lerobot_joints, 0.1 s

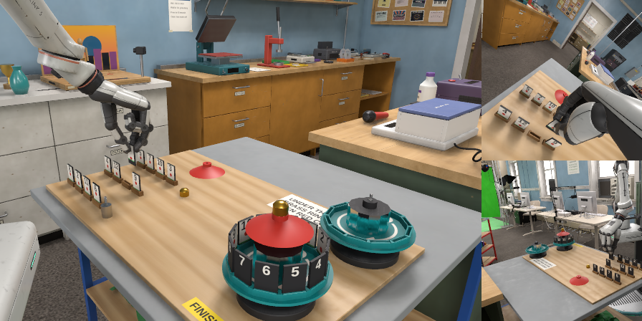R joints -69 18 113 -72 37 85, 367 532 139, 8 3 -100, 91 40 8, 0, tips 22 56 176, 33 77 177, 9 77 177, -14 58 83, -30 58 75. Torso joints 518. Base. Camera 335 -515 465, 29 89 -34, 95 -31 2
{"j1.pos": -68.8, "j2.pos": 18.4, "j3.pos": 113.0, "j4.pos": -71.7, "j5.pos": 37.4, "j6.pos": 84.8, "grip.pos": 0, "thumb_x.pos": 21.6, "thumb_y.pos": 56.2, "thumb_z.pos": 176.2, "index_x.pos": 33.4, "index_y.pos": 77.1, "index_z.pos": 177.5, "middle_x.pos": 9.1, "middle_y.pos": 77.2, "middle_z.pos": 177.5, "ring_x.pos": -13.6, "ring_y.pos": 57.7, "ring_z.pos": 83.1, "little_x.pos": -30.2, "little_y.pos": 57.7, "little_z.pos": 75.2, "t1.pos": 518.1, "forward.pos": 0.0, "left.pos": 0.0, "turn_left.pos": 0.0}

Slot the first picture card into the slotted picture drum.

{"j1.pos": -63.3, "j2.pos": 16.1, "j3.pos": 114.3, "j4.pos": -68.8, "j5.pos": 35.1, "j6.pos": 79.9, "grip.pos": 0, "thumb_x.pos": 22.6, "thumb_y.pos": 65.9, "thumb_z.pos": 173.2, "index_x.pos": 32.4, "index_y.pos": 72.4, "index_z.pos": 175.7, "middle_x.pos": 8.3, "middle_y.pos": 72.4, "middle_z.pos": 175.6, "ring_x.pos": -14.7, "ring_y.pos": 58.6, "ring_z.pos": 80.1, "little_x.pos": -30.1, "little_y.pos": 58.5, "little_z.pos": 73.0, "t1.pos": 518.0, "forward.pos": -0.2, "left.pos": 0.1, "turn_left.pos": 0.0}
